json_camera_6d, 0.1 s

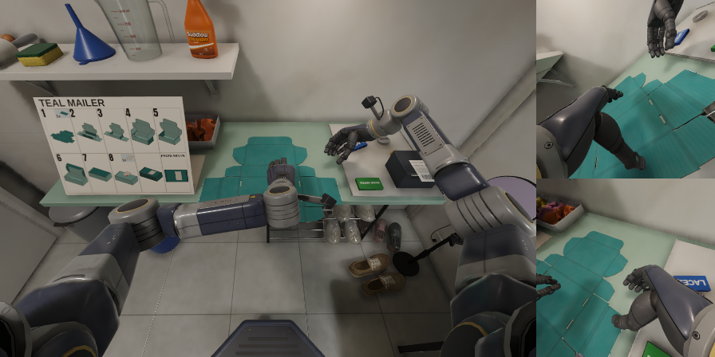R 221 -78 706, -53 78 34, -22 -51 83, 62, tips 15 9 124, 21 86 125, 4 85 126, -12 86 122, -28 88 110. L 54 27 647, 2 37 93, -7 93 -37, 96, tips 15 23 117, 21 -115 120, 4 -117 119, -13 -118 115, -28 -115 95. Base. Head 0 49. Camera 562, 0 -66 -75
{"right": {"position": [0.221, -0.078, 0.706], "rotation": [-0.820, -0.360, -0.445, -0.224, -0.514, 0.828], "gripper": 0.062, "thumb": [0.015, 0.009, 0.124], "index": [0.021, 0.086, 0.125], "middle": [0.004, 0.085, 0.126], "ring": [-0.012, 0.086, 0.122], "little": [-0.028, 0.088, 0.110]}, "left": {"position": [0.054, 0.027, 0.647], "rotation": [0.997, 0.059, -0.040, -0.070, 0.926, -0.371], "gripper": 0.096, "thumb": [0.015, 0.023, 0.117], "index": [0.021, -0.115, 0.120], "middle": [0.004, -0.117, 0.119], "ring": [-0.013, -0.118, 0.115], "little": [-0.028, -0.115, 0.095]}, "base": [0.000, 0.000, 0.000], "head": [-0.001, 0.851]}

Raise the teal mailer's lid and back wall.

{"right": {"position": [0.218, -0.079, 0.707], "rotation": [-0.762, -0.508, -0.402, -0.164, -0.449, 0.879], "gripper": 0.062, "thumb": [0.015, 0.008, 0.125], "index": [0.021, 0.086, 0.125], "middle": [0.004, 0.086, 0.126], "ring": [-0.012, 0.087, 0.122], "little": [-0.027, 0.088, 0.110]}, "left": {"position": [0.060, 0.046, 0.661], "rotation": [0.998, 0.054, -0.045, -0.067, 0.931, -0.358], "gripper": 0.096, "thumb": [0.015, 0.023, 0.117], "index": [0.021, -0.119, 0.117], "middle": [0.004, -0.118, 0.119], "ring": [-0.013, -0.118, 0.115], "little": [-0.028, -0.115, 0.095]}, "base": [0.000, 0.000, 0.000], "head": [0.000, 0.851]}
